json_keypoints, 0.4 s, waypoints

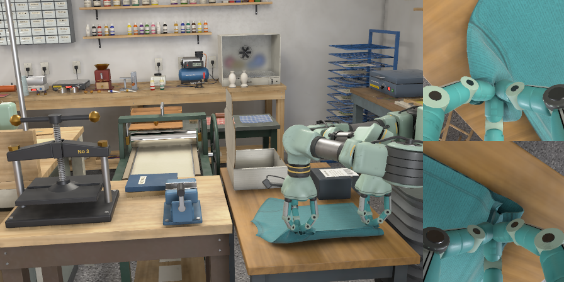R 338 109 38, 0 4 -100, 0 100 4, 0, tips 0 -7 143, 5 3 142, -5 2 142. L 557 149 55, 0 4 -100, 0 -100 -4, 2, tips 0 11 143, 7 -3 142, -7 -3 142. Base. Camera 853 1266 622, -6 -96 -27, -100 7 -3
{"right": {"points": [337.5, 103.9, 157.7, 338.0, 98.5, 37.4, 338.0, 118.5, 38.2], "thumb": [0.0, -6.6, 143.1], "index": [5.1, 2.5, 142.1], "middle": [-5.0, 2.1, 141.6]}, "left": {"points": [557.3, 144.1, 174.8, 557.1, 138.5, 54.4, 557.0, 160.2, 55.3], "thumb": [0.0, 10.6, 143.0], "index": [6.9, -3.4, 141.8], "middle": [-7.4, -3.5, 142.0]}, "base": [0.0, 0.0, 0.000]}

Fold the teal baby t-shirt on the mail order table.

{"right": {"points": [337.3, 71.9, 167.4, 338.0, 69.2, 45.6, 337.9, 110.5, 51.9], "thumb": [0.0, 12.7, 129.7], "index": [-19.0, -11.1, 121.5], "middle": [19.0, -11.3, 121.6]}, "left": {"points": [556.9, 90.9, 195.0, 556.8, 91.7, 73.6, 556.7, 127.6, 79.3], "thumb": [0.0, -9.4, 130.0], "index": [-17.0, 9.3, 122.4], "middle": [17.5, 9.5, 121.8]}}
